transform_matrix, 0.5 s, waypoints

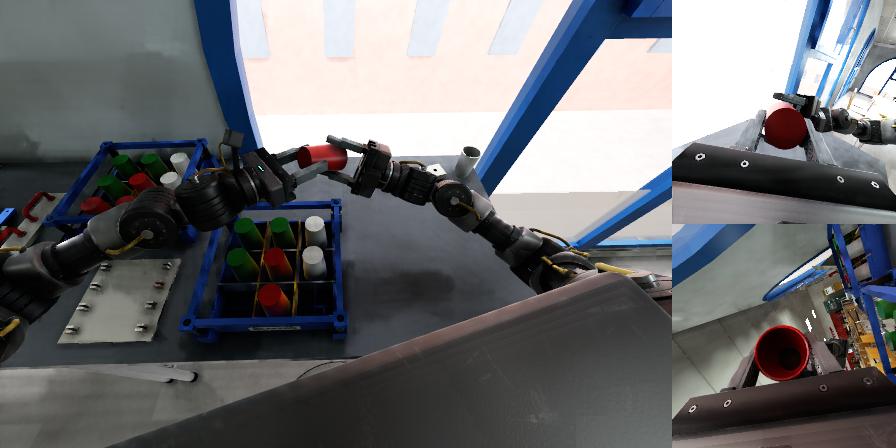R 532 -129 1102, 39 87 30, -14 38 -91, 60. L 511 -94 1119, 34 -94 -6, -94 -34 1, 49. Base. Head -17 54. Camera 120 -22 1451, 56 -17 -81, -29 -96 0
right matrix: 0.909 -0.141 0.392 0.532 -0.316 0.382 0.869 -0.129 -0.272 -0.913 0.303 1.102; gripper: 0.060
left matrix: 0.026 -0.941 0.338 0.511 -0.058 -0.339 -0.939 -0.094 0.998 0.005 -0.064 1.119; gripper: 0.049
base: 0.000 0.000 0.000
head: -0.299 0.949

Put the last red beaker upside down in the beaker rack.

right matrix: 0.909 -0.141 0.392 0.530 -0.315 0.383 0.868 -0.130 -0.273 -0.913 0.304 1.102; gripper: 0.076
left matrix: 0.026 -0.941 0.338 0.511 -0.059 -0.339 -0.939 -0.094 0.998 0.005 -0.064 1.120; gripper: 0.039
